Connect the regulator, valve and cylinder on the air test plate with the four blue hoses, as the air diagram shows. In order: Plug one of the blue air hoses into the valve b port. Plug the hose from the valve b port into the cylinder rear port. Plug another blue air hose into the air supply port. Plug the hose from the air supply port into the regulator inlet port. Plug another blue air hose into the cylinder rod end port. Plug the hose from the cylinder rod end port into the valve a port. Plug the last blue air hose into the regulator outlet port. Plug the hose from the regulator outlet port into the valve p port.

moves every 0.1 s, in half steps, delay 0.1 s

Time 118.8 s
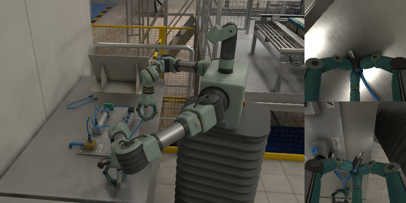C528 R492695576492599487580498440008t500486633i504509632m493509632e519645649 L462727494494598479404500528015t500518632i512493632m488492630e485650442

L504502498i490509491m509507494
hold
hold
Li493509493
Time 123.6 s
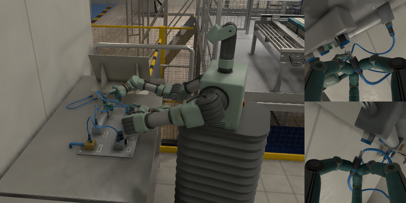C528 R429697634425521438562490422008t500486633i504509632m493509632e541690648 L464703606408520535466506406007t500515632i504492630m492492630e480673529

R502498499 L501500497
R504502500 L499504498498500501500
R504508500 L497508499496500500500
R504512500 L498510501494500501500
R504514498 L500512500
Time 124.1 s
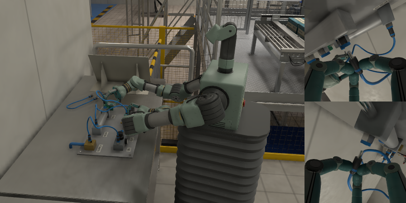C528 R429698635425521438562490422008t500486633i504509632m493509632e541691648 L463704606408520535466505406007t500515632i504492630m492492630e480673529

R504514498 L501514497
R503512496 L501512497
R501510497 L501508497
L501506497t500483489i486516482m516514482
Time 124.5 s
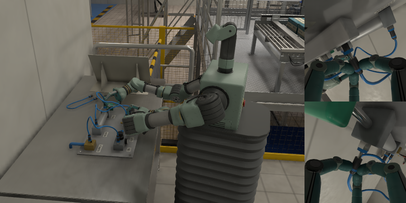C528 R429701635425520438562490422008t500486633i504509632m493509632e541691647 L463707607408521534466503406007t500515632i504492630m492492630e481674530

R502504499500500500500t500521484i482483477m521484478 Lt500481487i484518478m519516478
Rt500523482i480481473m523482474 Lt500479484i482519474m521517474
Rt500525479i478480469m525481470 Lt500477483i481519472m522517472
R503502496
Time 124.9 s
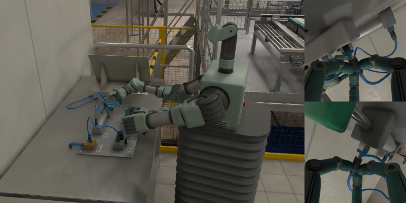C528 R429701635424520438562490422008t500487633i504509632m492509632e540691647 L463707607408520534466503406007t500515632i503493630m492493630e481674530

hold
hold
hold
R504510498 L503510496
R503518496 L503518496
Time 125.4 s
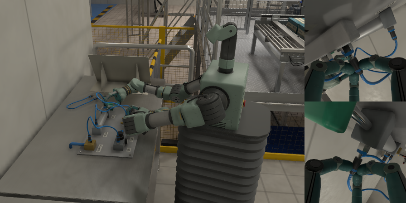C528 R429702635424520438562490422007t500487633i504509632m492509631e540691647 L463707607408521534466503406007t500515632i503493630m491493630e481674530

R503526496 L503524496
R503530496 L501526497e504500507
R504530498 L501528497
R503532496 L501528497t500477482i480517473m523516475
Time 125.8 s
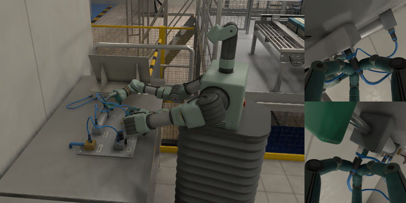C528 R429703635424519438562491422007t500487632i503509632m492509632e539691646 L463709606408519534466503406007t500515632i503493630m491493630e482674530

hold
R503526496
R504514498 L501512497
R504506498 L501504497
